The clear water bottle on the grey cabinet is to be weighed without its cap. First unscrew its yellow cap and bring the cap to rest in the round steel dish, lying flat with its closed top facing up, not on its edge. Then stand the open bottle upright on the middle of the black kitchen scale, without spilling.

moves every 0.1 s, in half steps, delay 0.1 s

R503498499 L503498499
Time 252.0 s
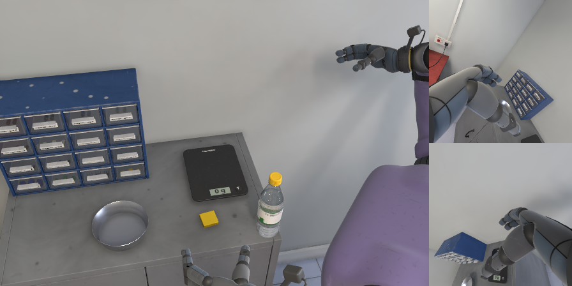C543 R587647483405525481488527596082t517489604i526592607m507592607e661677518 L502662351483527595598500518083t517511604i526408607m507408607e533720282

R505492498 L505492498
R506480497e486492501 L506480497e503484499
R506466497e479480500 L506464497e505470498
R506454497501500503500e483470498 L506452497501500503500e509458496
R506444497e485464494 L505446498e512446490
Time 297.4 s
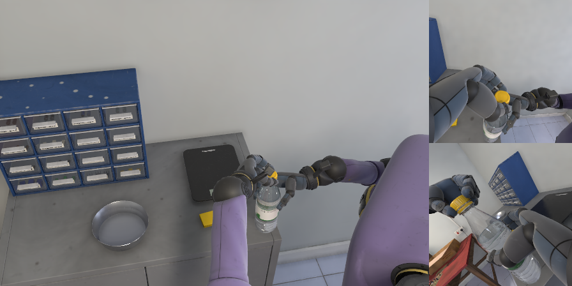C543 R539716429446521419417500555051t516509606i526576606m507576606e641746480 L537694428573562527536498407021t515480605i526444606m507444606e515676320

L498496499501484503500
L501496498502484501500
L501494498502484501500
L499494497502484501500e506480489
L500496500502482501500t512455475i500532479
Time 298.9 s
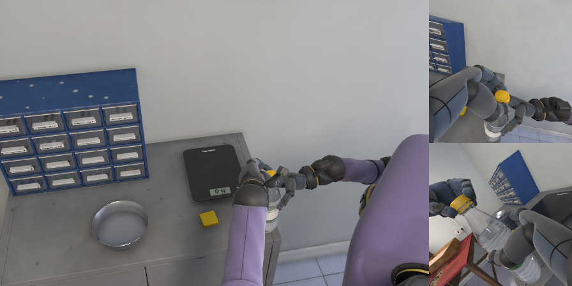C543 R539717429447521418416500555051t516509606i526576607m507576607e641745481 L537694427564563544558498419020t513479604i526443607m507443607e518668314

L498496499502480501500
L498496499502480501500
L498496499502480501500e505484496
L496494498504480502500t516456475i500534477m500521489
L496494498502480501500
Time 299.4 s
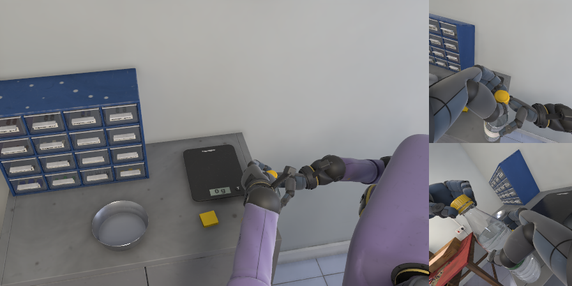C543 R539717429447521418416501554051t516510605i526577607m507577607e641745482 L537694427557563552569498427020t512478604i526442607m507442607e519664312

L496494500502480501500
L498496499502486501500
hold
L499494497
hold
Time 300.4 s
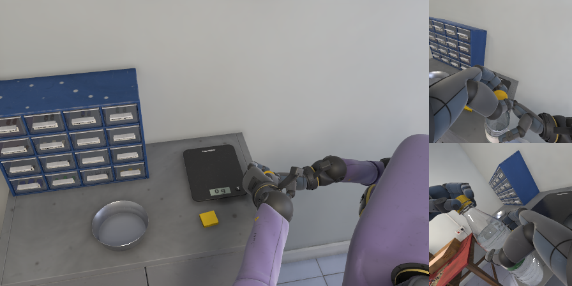C543 R539716428446521418416501555051t519509606i526576607m507576607e641746480 L536694427547563562579500439015t523477605i526446605m507446605e519665312

L502496496496484498500t502460477
L504496497498484499500
L504496497498484499500e499494511
L505496496497484496500t500463479i500528482
Rt503549481 Lt499467481m500517491
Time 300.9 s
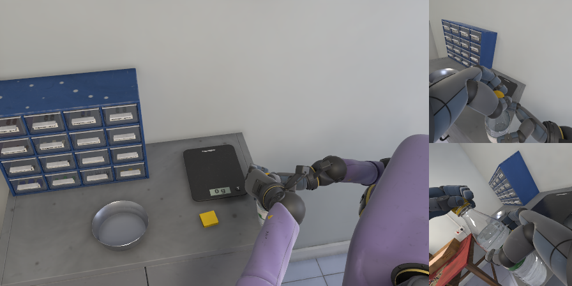C543 R539716428446521419417500555051t519509606i526576607m507576607e641746480 L535694427538563568587500451008t525471603i526447605m507447605e519665313

L504494497498496499500
hold
hold
L504496497t498474488i500521488m500513494
Lt499491497i500508497m500504498
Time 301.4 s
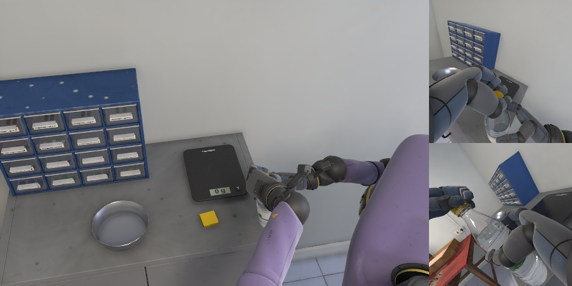C543 R539716428446521419417500556051t519509606i526576607m507576607e641746480 L535694427536563569589500454008t525470603i526447605m507447605e519665314

Lt500501500i500499500m500499500
Rt502549481m500477495 Lt500502500i500497500m500497500
Lt500503500i500496500m500496500
Lt496517501i500484500m500482500
Lt493521501i500484501m500479500
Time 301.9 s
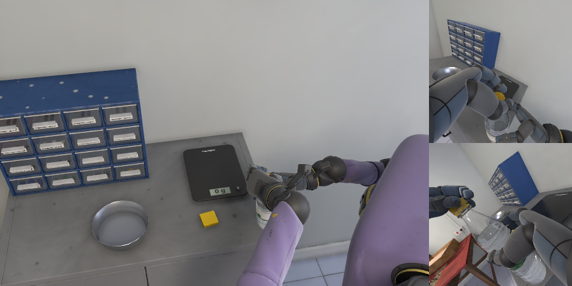C543 R539717429446522419417500556051t516509606i526576607m507576607e641746480 L536694427536563569589500454020t525477604i526442606m507442606e519665314

Lt491520500m500485500
Lt493511500m500495501
Lt498500500
Li500500501
Rt507549481 Lt501496500
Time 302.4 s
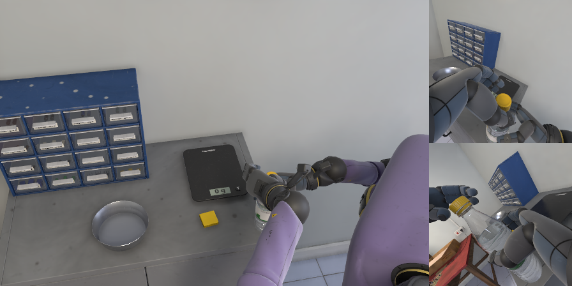C543 R539717429445521419417500556051t514509605i526576607m507576607e641746480 L535694427536563569589499454055t516497605i526426607m507426607e519665313

hold
hold
L503498499500502500500
L503496499499506502500
L502494501495510504500
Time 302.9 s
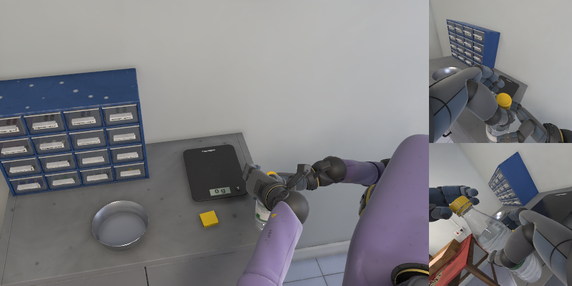C543 R539717429445521419417500556051t514509605i526576607m507576607e641746480 L535694427537563568588499453053t516494605i526426607m507426607e519665313

Rt508549481 L499490502494518508500
L499488502493528510500
R503496499497500501500 L499484502491534513500
R503496499496500503500 L496482503488538514500e506470510
R504496502493500505500 L498482504488540514500e501480514
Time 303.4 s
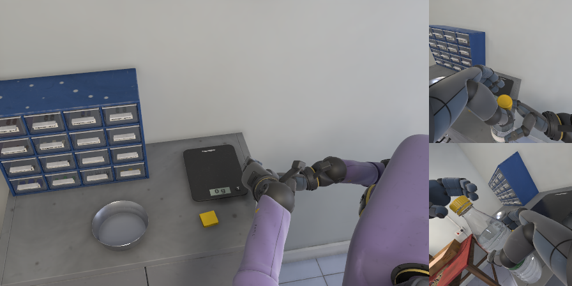C543 R539717429445520419417500556051t516509605i526576607m507576607e641746480 L535692427545572553575502434053t516494605i526426607m507426607e520661313

R504496502492500507500 L498482504489542517500e493502521
R503498499490500506500e510510485 L498484504489542517500e488516527
R503498499489500508500 L499484502487542516500
R503498499489500508500e511516476 L502486501488538514500
R503498499489500508500 L503486504492534511500
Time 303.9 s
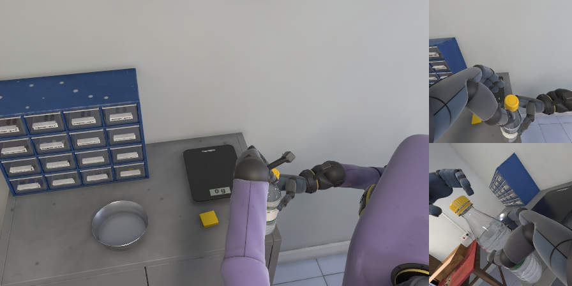C543 R539717429444509417417500556051t516509605i526576607m507576607e644749477 L533688427550583526544501410053t516494605i526426607m507426607e518660319

R504498497492500507500e507512479 L502490501495524509500
R503496499495500504500 L503492499496516507500
R503496499496500503500e501506489 L503494499
Rt508549481e499502493 L502496501499502502500
hold
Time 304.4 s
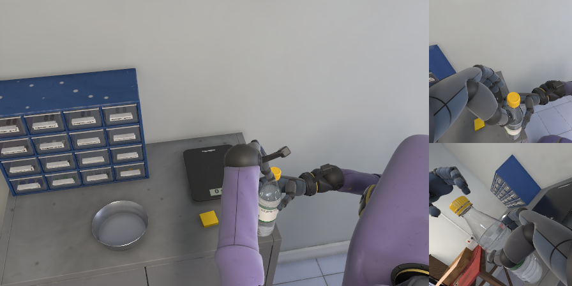C543 R539717429444501417417500556051t516509606i526576607m507576607e646752472 L533687427548587514528500404053t516494605i526426607m507426607e517661324

hold
L503498499500500500500
hold
L503498499t500496500i500502499m500501499
R503496499504500497500e495500497 L504502500501502498500t501482499i500511498m500506499
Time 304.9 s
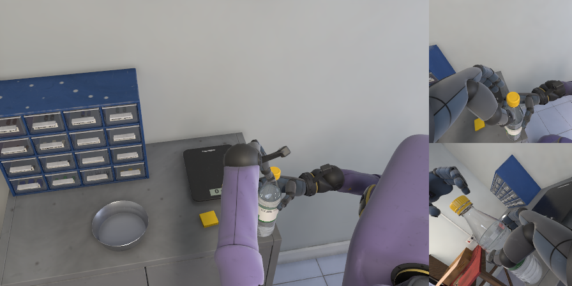C543 R539717429444502417417500556051t516509606i526576607m507576607e647752471 L533687427548587514528500404053t516494605i526426607m507426607e517661324

R503494499506500497500e493500496 L508506502t501493500i500504499m500502499
R503494499507500495500e491500495 L510510503500504496500t500502500i500501500m500501500
R503494499508500493500 L512512504501506494500
R503494499507500495500 L512512504501506494500
R503494499505500498500 L512512504501506494500
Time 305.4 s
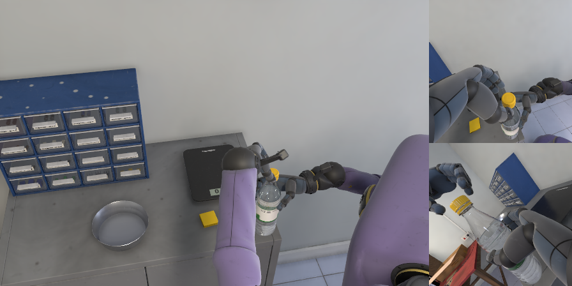C543 R539717429444510417417501556051t517509606i526576607m507576607e645752470 L535689428552585512525499403044t517489605i526430606m507430606e517663325

L512510504503506495500
L510508503502504496500
L508506502501504498500
L506504501
L504500500501502498500
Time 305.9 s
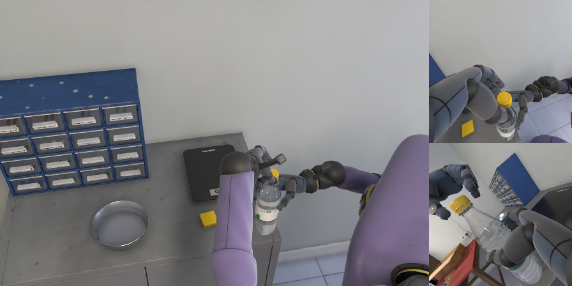C543 R539717429444511418417500556051t517509606i526576607m507576607e645752471 L536692429556582511520500402045t516490605i526430606m507430606e516666326

hold
L503498499500500500500
hold
hold
hold
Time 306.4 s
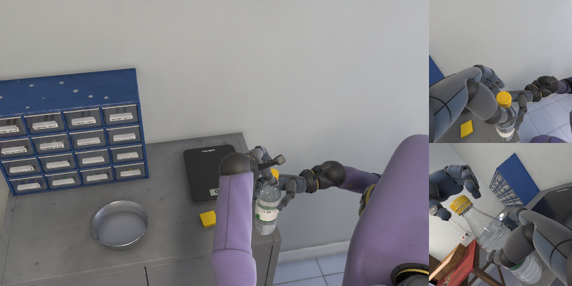C543 R539717429444511418417500556051t517509606i526576607m507576607e645752471 L537693429556582511520500402045t516490605i526430606m507430606e515667327

R503494499
L504498500
hold
hold
hold
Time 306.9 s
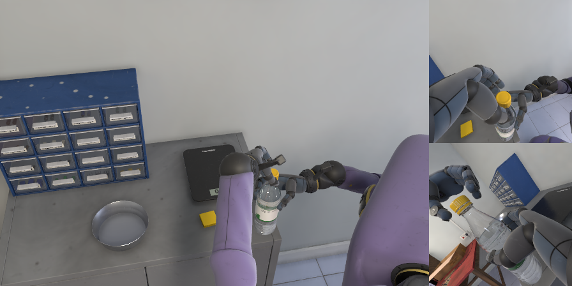C543 R539716429444511418417500556051t517509606i526576607m507576607e644752471 L537693429556582511520500402045t516490605i526430606m507430606e515667327

Lt500494500i500505500m500505500
hold
Li500505500m500505500
Lt500496500i500505500m500505500
Li500505500m500505500
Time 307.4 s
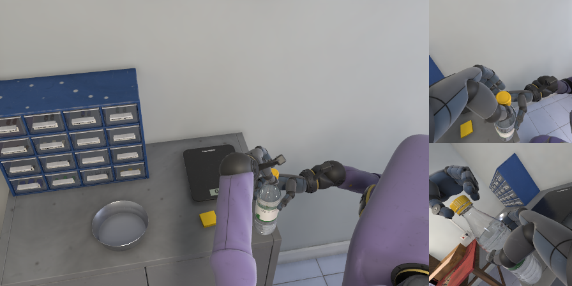C543 R539716429444511418417500556051t517509606i526576607m507576607e644752471 L537693429556582511520500402034t517485605i526435606m507435606e515667327

Lt500497500i500505500m500505500
Lt500497500i500504500m500504500
Lt500501500i500504500m500504500
Lt500496500m500501500
Lt502476493i500515494m500507497
